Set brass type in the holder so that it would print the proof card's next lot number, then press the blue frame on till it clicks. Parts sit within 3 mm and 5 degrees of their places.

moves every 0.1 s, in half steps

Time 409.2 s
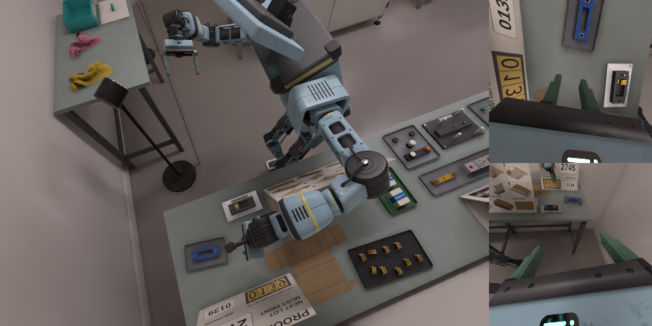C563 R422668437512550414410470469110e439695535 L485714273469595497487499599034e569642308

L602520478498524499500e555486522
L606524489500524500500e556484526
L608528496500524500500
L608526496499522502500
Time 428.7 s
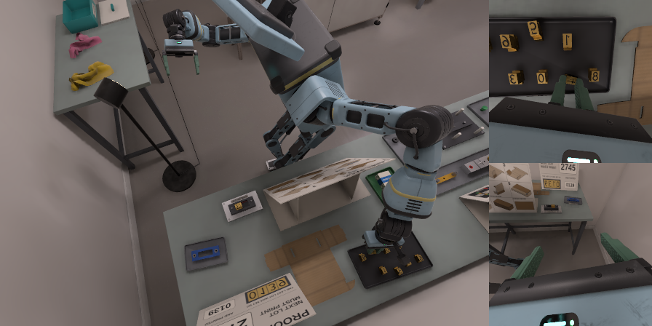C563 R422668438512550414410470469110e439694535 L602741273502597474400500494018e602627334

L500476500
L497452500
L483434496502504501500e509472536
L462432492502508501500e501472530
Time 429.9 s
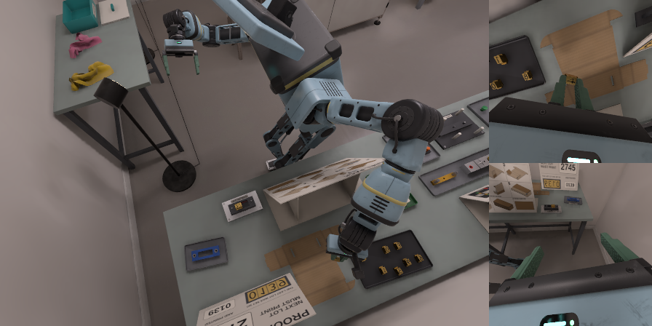C563 R422668438512550414410470469110e439694535 L559720265496598479402500521018e588619330

L399470493503524500500
L401466500503526500500
L404460506503530500500e482506485
L406456510504532498500e482508485
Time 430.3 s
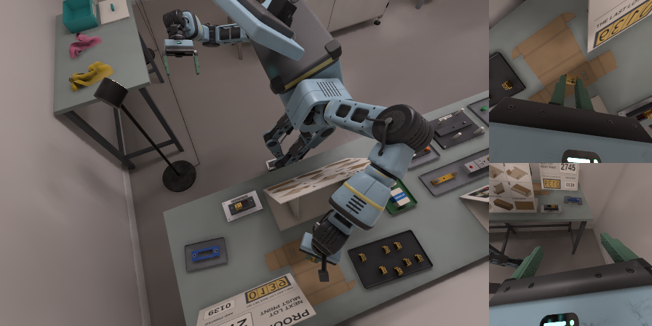C563 R422668438512550414410470469110e439694535 L537713265493598483409500541018e582619326

L408452514504532498500e479506485
L409448518504532498500
L410446521504534498500
L411446522503534497500
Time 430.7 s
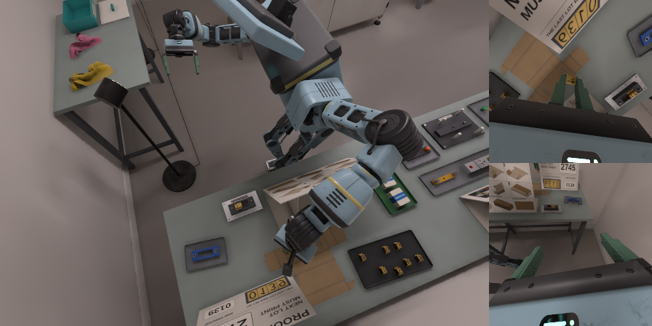C563 R422668438512550414410470469110e439694535 L517701269491599488422501563018e576620323

L411450525503534497500
L412458531503534500500
L412472543503534503500
L417490559502532501500
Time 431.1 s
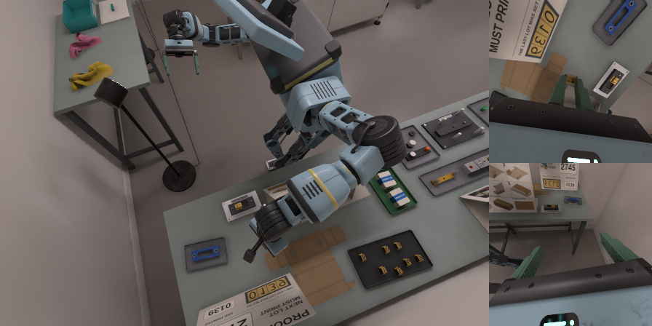C563 R422668437512550414410470469110e439694535 L498692276490599492441500581018e567620320

L431516570499528504500
L449538577498522506500
L466556581499516507500
L477564580498510509500
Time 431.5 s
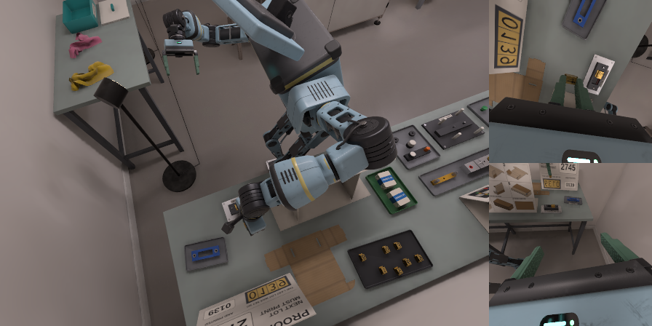C563 R422668438512550414410470469110e439694535 L486700293486599493456500590018e563620319

L483568577498506509500
L484568578496506507500
L484568575496508507500
L485566574499508507500e455494501
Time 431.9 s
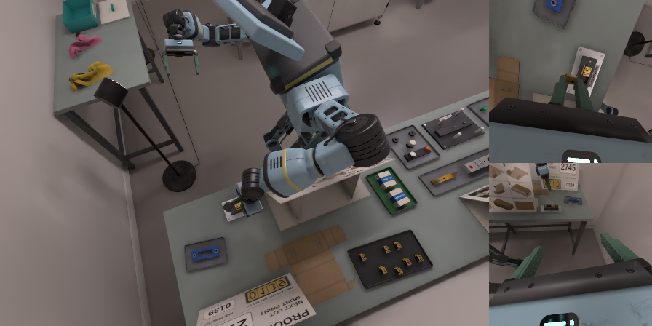C563 R422668438512550414410470469110e439694535 L482715309480598491461500592018e556617320

L490562562499506507500e458506494
L493554546e469520484
L494544526500502503500e484532476
L498532509e493528481
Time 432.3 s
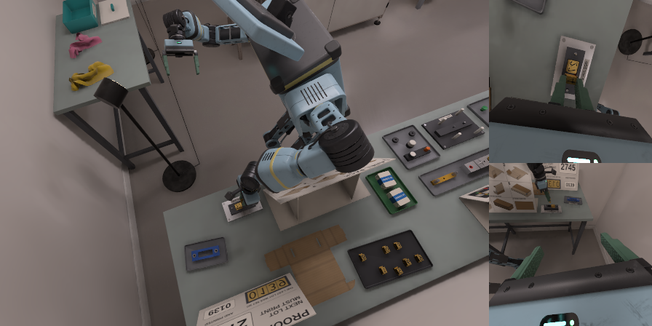C563 R422668438512550414410470469110e439695535 L480727320476597491464500593018e549621317

L502516501
hold
hold
L500500500
